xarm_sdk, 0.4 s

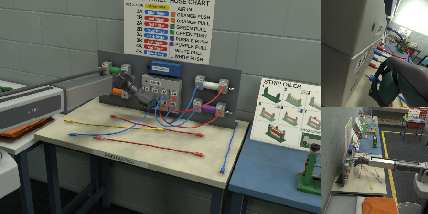R 892 -153 59, 34 -12 -93, 13 -98 17, 0, tips 16 37 104, 19 59 103, 7 32 69, -8 28 62, -17 31 55. Base. Camera -456 -975 719, 80 46 -38, 51 -86 4
arm.set_servo_cartesian([892.3, -152.9, 58.6, 169.5, -18.4, 10.9])
arm.set_gripper_position(0)
arm.move_thumb(15.6, 36.5, 104.4)
arm.move_index(19.0, 58.9, 103.3)
arm.move_middle(6.9, 32.1, 68.8)
arm.move_ring(-7.8, 28.5, 62.4)
arm.move_little(-17.2, 30.9, 55.1)
base.move(0.0, 0.0, 0.0)

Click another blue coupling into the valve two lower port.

arm.set_servo_cartesian([894.6, -150.4, 61.0, 169.5, -18.3, 10.9])
arm.move_thumb(18.3, 48.8, 95.6)
arm.move_index(21.3, 47.2, 96.5)
arm.move_middle(6.9, 32.7, 69.1)
arm.move_ring(-8.6, 29.2, 61.8)
arm.move_little(-16.4, 31.0, 55.7)
base.move(0.1, 0.0, 0.0)
